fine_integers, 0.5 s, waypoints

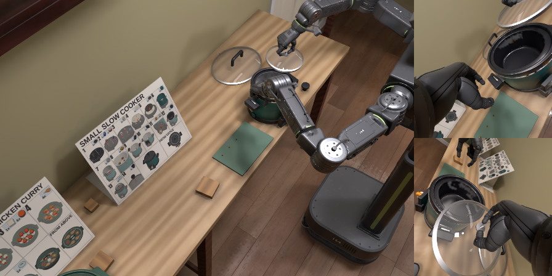R 551 64 215, -1 0 -100, 49 87 0, 9, tips 15 23 91, 15 53 92, 5 38 53, -9 36 47, -18 35 43. L 503 331 200, 0 -1 -100, -91 42 0, 22, tips 13 -15 105, 13 -63 105, 5 -36 62, -8 -34 55, -18 -33 50. Base. Camera 31 1332 1399, 36 -49 -80, -81 -59 0
55119,6373,21495,-7976,-30324,-12,919,1464,2337,9119,1514,5250,9157,521,3781,5269,-854,3556,4723,-1831,3539,4286,50292,33097,19973,16896,-26431,72,2196,1284,-1510,10451,1256,-6285,10542,542,-3646,6240,-844,-3430,5517,-1819,-3298,5027,0,0,0

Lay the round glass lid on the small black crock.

53083,18125,20212,-7978,-30355,-94,0,1527,3359,8635,1678,4216,8613,522,3783,5261,-886,3490,4775,-1778,3493,4325,50270,33131,19935,16894,-26434,69,2197,1215,-1497,10453,1255,-6323,10539,541,-3652,6256,-847,-3433,5515,-1802,-3298,5041,0,-14,1
